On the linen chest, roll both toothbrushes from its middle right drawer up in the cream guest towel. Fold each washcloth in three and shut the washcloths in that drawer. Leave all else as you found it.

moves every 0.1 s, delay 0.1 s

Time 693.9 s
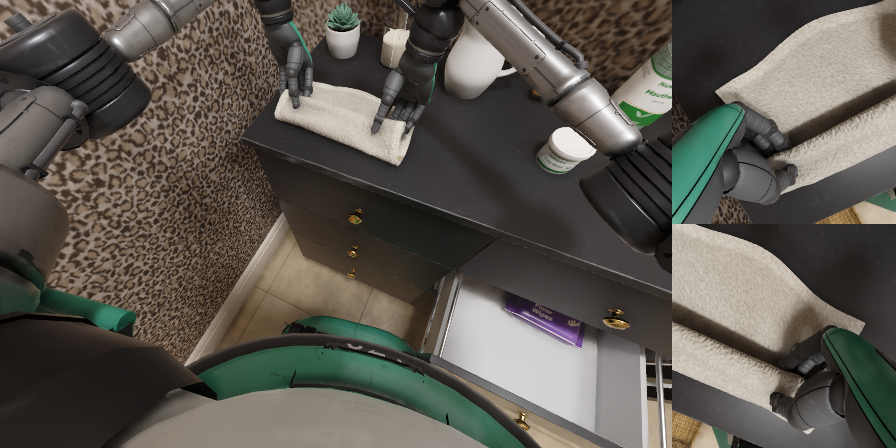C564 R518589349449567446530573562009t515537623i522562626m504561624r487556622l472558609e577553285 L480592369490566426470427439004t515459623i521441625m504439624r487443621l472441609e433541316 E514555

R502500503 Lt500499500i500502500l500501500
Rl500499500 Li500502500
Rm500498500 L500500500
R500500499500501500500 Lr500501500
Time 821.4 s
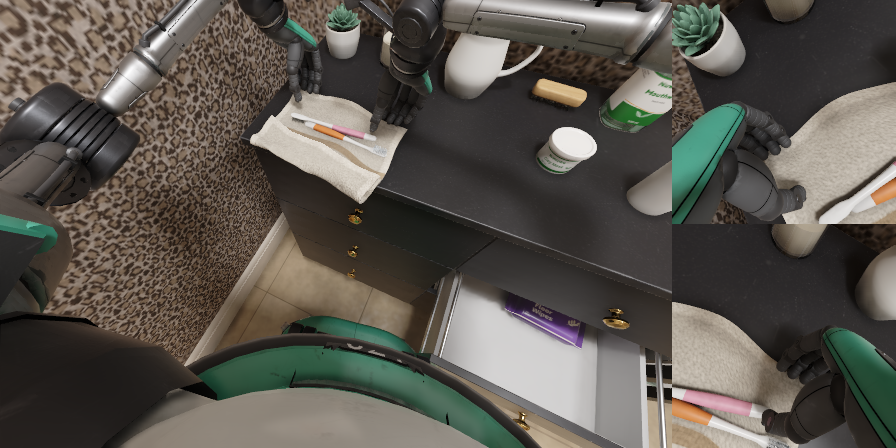C564 R519591354468593482549532581044t515518625i521576625m504576626r488577621l472579609e587529285 L484594379499593464451468419044t515482624i521424625m504424626r487423622l473421610e423555309 E514555

R500504500496501502500 L500503499496501503500
R501502501 L500503500m500499500
R502502502 L501503501
R504501505500499500500 L502502503499499501500
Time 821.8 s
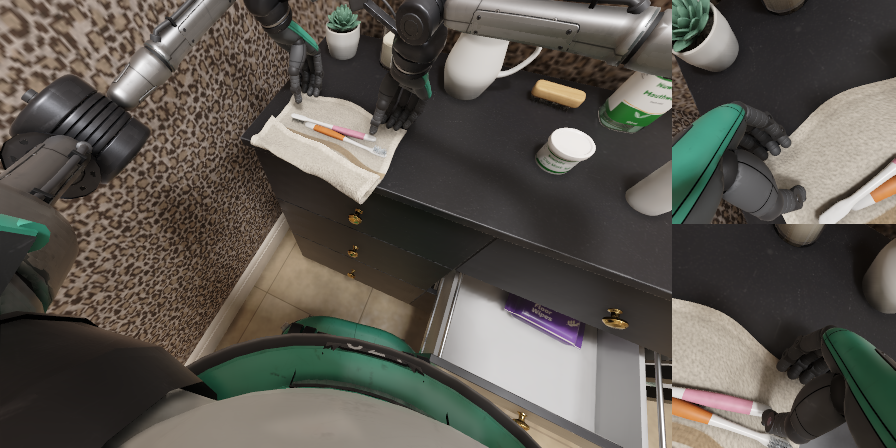C564 R520592355466591478549537579043t515518625i521576625m504575625r488576621l472579609e586530286 L484595380496592460451463421043t515482624i521424625m504425625r488424621l473421610e426554311 E514555

R505501508500498500500r499501500 L503502505500498500500m500498501
R507501511 L504502507500498500500m500497501
R507501511501498500500m500502500 L504502508500498500500
R508501512501498500500 L504502508500498500500m500496501r500498500
